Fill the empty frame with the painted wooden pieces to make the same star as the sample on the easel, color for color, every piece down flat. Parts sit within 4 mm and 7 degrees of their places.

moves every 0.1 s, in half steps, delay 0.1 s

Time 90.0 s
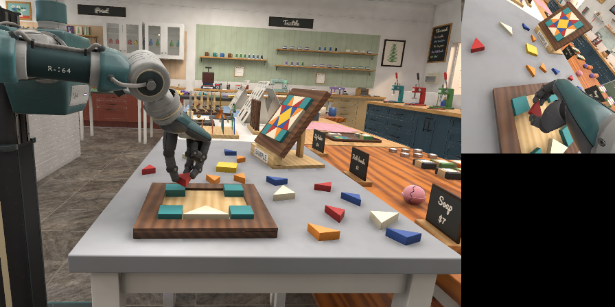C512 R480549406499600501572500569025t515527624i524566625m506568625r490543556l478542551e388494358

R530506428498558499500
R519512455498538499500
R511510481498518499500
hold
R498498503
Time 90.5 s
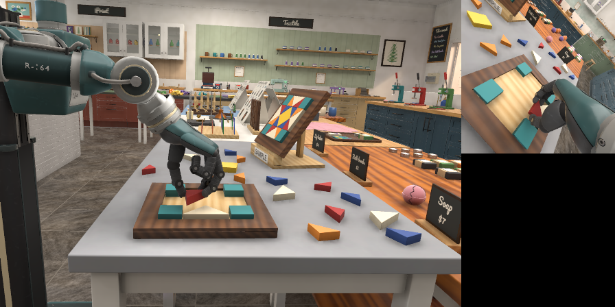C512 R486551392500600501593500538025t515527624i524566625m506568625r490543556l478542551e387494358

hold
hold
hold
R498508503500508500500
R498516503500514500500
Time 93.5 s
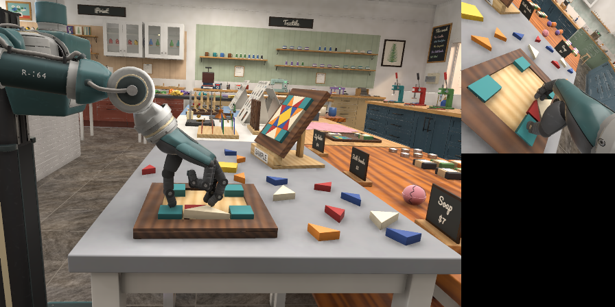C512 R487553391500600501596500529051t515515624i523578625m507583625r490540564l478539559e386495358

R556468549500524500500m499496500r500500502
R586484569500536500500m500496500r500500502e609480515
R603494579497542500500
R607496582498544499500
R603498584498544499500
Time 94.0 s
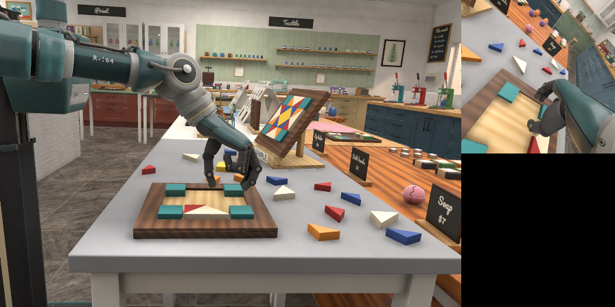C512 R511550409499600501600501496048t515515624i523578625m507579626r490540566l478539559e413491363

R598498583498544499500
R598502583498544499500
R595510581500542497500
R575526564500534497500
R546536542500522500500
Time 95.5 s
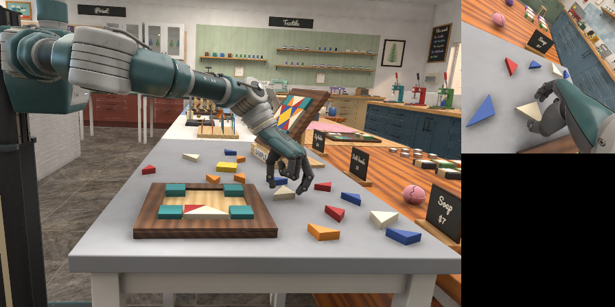C512 R536560429500600500592500460048t515515624i523578625m507579626r490540566l478539559e448496388

hold
hold
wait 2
Rt500502500i500498500m500497499
Rt500508500i500492500m500491499
Rt500511500i500488500m500488500
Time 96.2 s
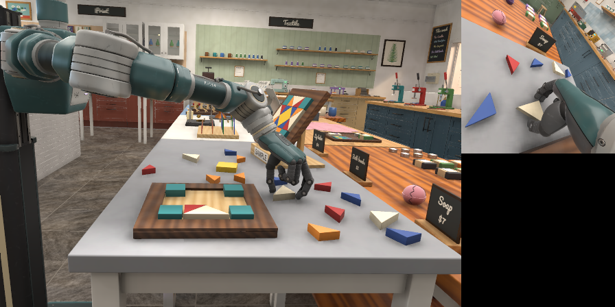C512 R536561429500600500592500460043t515518624i523576625m507575625r490540566l478539559e448497388

Rt500511500i500489500m500489500
Rt500499500i500501500m500501500
Rt501503499i500501499m500501499r500500499l500500499
Rt501508498i499499499m500499498r500500497l501500497
Rt501510498i499496499m500496499
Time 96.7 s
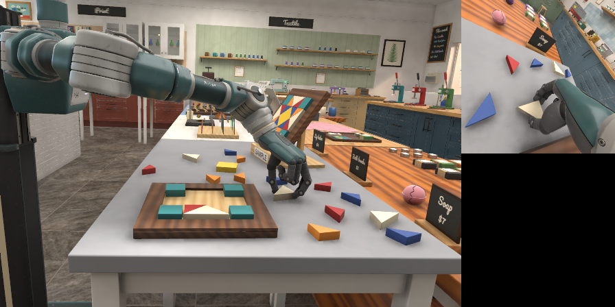C512 R536561429500600500592500460032t515524624i524571625m507570625r490540564l479539558e448497388

R499496502t501509498i499494499m499494498r500500497
R498474503m500494499r500500497l501500498
R493452503500504500500t500509498l500500498
R472444495500520500500r500500497l500500498
R449454489500540500500r500500497l500500498
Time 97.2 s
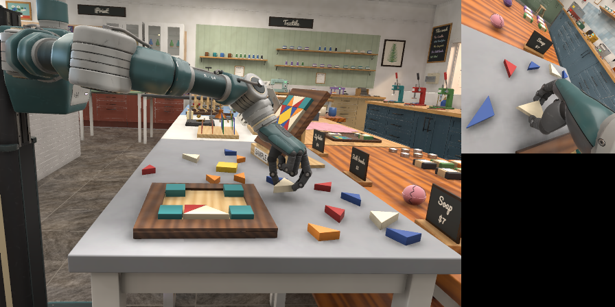C512 R534554429500600500589500455030t515524624i524570625m506569625r490540561l479539555e447494386

R428470481500558500500e492482487
R414486477500570500500r500501498l500501498
R408494475499574502500
R408498475499576502500
R408500475499576502500r500501499l500501499
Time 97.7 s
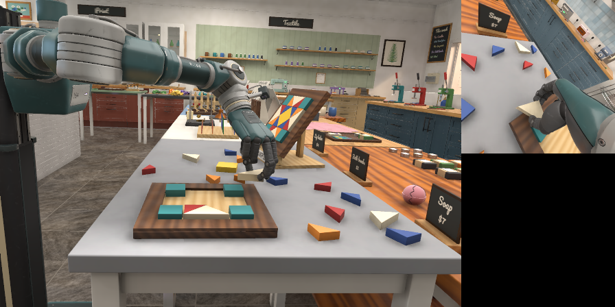C512 R511550422501600500542500409030t515524624i524570625m507569625r490541558l479540552e444493383

R406500474500576503500e493498493
R405500475500576503500
R411502477499572502500r499501499l500501499
R430508485499554502500
R454512490499536502500
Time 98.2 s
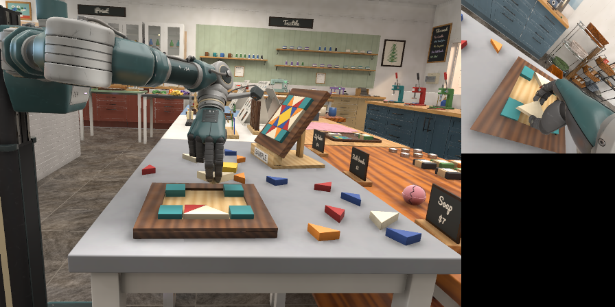C512 R491550417501600500489500401030t515524624i524570625m507569625r490542556l478542551e441493380

R476508496500518503500
Rr500501499
R496500502499502502500
hold
hold
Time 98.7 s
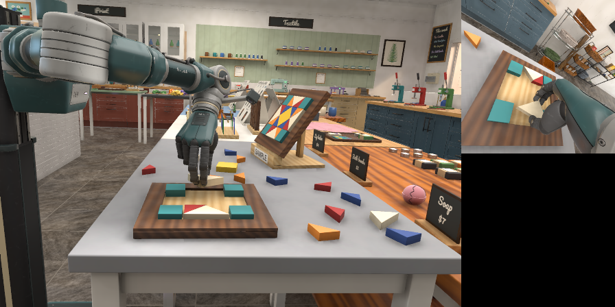C512 R489552416500600500481500402030t515524624i524570625m507569625r490543556l478542551e441492380

R499504502500498500500
R498512503
R498524503500498500500
R498530506500494500500
R501520513500478500500
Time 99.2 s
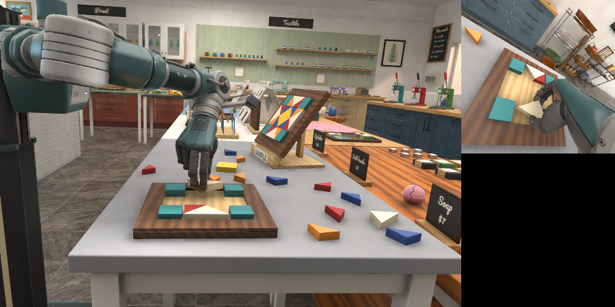C512 R489557417500600500485500401030t515524624i524570625m507569625r490543556l478542551e441494380

R501506520500460500500
R501498520500458500500
R499496516500468500500
R499496512501482498500
hold
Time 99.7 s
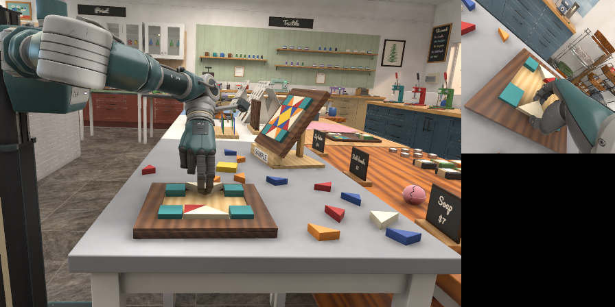C512 R489557420500600500511500401030t515524624i524570625m507569625r490543556l478542551e440493379

R499498504
hold
R499498504500500500500t500506499i500496500m500496499
R498500503t500502500i500499500m500499500
Rt500499500i500501500m500501500
Rt500498500m500501500
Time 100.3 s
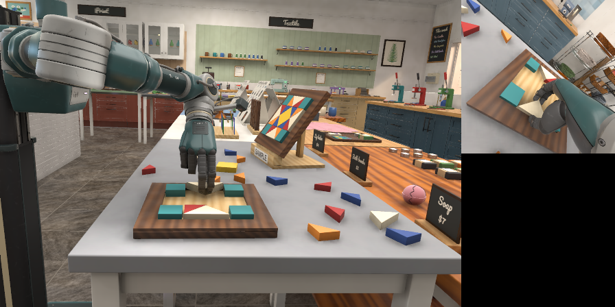C512 R489557420500600500512500401032t515524624i524571625m506570625r490543556l478542551e440493379

Rt500498500i500502500m500502500
Rt500497500i500502500m500502500
Rt500494500i499505500m500507500r500499501l500499501
Ri499505500r500497503l500500503
Ri500504500m500504500r500498506l500499504
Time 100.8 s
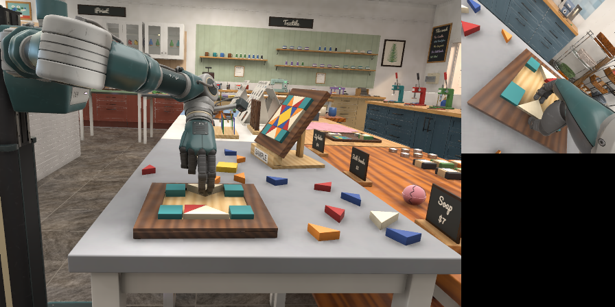C512 R489557421500600500512500401043t515518624i523577625m506577626r490541557l478542552e440494379

Rt500498501i500501500r500499504l501498506
R498494503r500500503
R496476509500494500500r500501504l500499502e501482498
R493458520500486500500t500499500l500500502e500464503
R488458552498464499500r500501503e509468509
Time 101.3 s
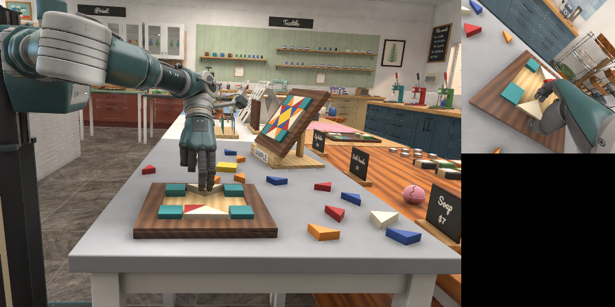C512 R489551423500600500519500402047t515516625i523578625m506578626r490541564l478540558e440490380

R484474586500442500500r500500502e520482521
R479490607500426500500e524490524
R477498610500420500500r500499501l501499501e524490524
R474500611500418500500
R476500612500418500500
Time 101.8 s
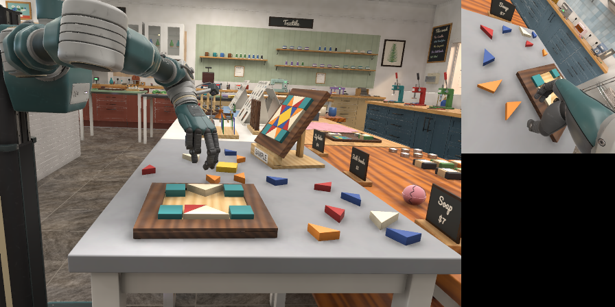C512 R484549448500600500572500430047t515515625i523578625m506578626r490540566l479539560e447486386

R476498615500418500500
R475498617502420501500
R475498617503420500500
R474500614503418500500
R477500613503418500500
